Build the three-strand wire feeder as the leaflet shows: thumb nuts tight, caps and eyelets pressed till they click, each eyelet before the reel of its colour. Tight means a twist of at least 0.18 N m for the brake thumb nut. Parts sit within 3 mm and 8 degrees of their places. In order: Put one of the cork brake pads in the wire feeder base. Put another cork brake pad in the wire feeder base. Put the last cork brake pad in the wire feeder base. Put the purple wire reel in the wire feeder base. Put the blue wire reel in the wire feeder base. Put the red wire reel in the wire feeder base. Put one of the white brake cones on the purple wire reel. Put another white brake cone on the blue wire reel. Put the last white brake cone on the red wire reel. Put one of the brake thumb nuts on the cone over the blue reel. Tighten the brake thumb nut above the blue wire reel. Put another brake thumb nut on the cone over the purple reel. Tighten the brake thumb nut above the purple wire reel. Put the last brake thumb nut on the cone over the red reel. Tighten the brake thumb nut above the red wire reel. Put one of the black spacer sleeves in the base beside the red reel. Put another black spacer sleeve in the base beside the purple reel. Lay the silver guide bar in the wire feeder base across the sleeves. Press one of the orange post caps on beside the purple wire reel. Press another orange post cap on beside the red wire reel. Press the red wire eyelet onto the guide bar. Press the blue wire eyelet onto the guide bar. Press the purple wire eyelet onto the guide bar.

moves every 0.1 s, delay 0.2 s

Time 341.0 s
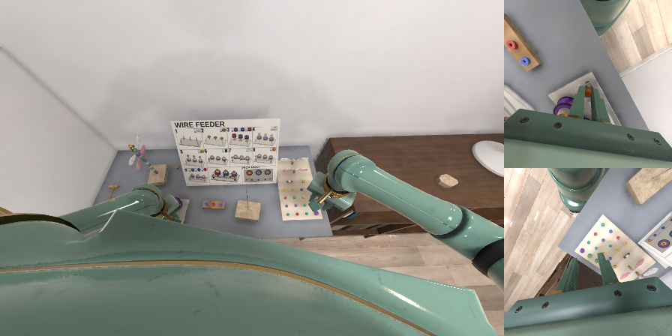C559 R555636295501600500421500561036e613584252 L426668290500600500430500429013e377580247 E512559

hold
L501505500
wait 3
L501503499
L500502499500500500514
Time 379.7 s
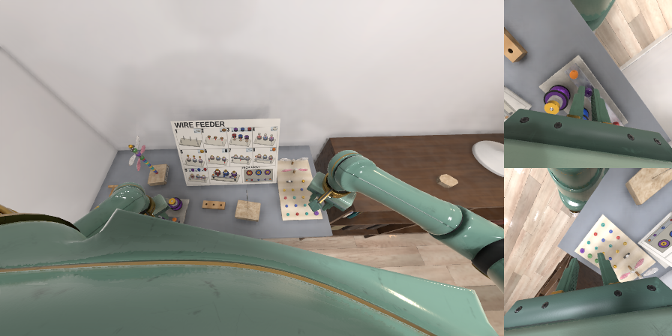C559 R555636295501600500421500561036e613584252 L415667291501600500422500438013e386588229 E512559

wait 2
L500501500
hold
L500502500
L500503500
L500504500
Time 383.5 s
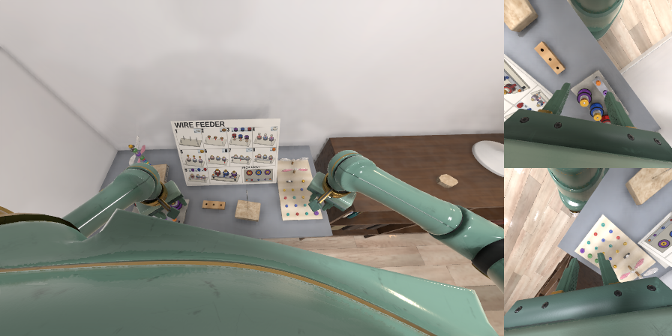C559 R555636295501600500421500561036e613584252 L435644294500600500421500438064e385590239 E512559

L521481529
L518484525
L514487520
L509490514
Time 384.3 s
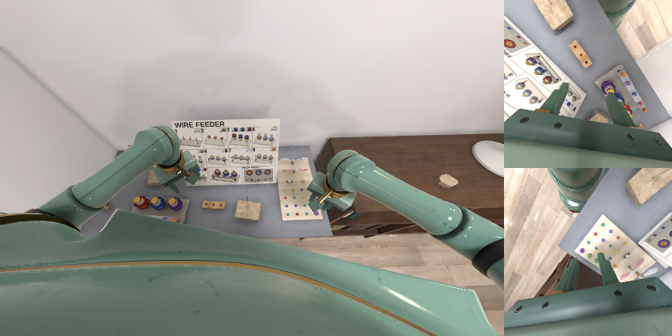C559 R555636295501600500421500561036e613584252 L447633312500600500421500439070e392593266 E512559

hold
hold
hold
hold
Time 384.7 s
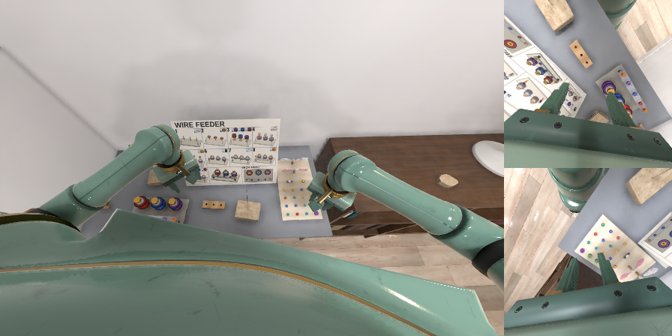C559 R555636295501600500421500561036e613584252 L447633312501600500421500439070e392593267 E512559

hold
hold
hold
hold
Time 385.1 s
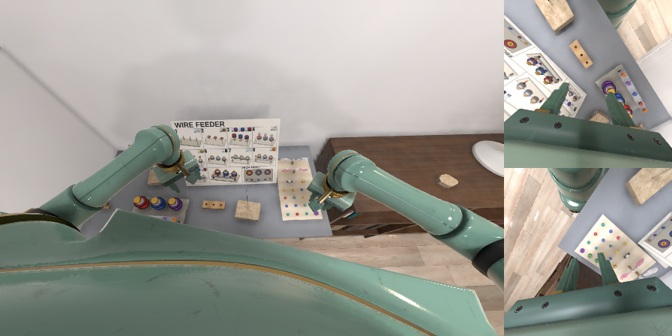C559 R555636295501600500421500561036e613584252 L447633312501600500421500439070e392593267 E512559

done
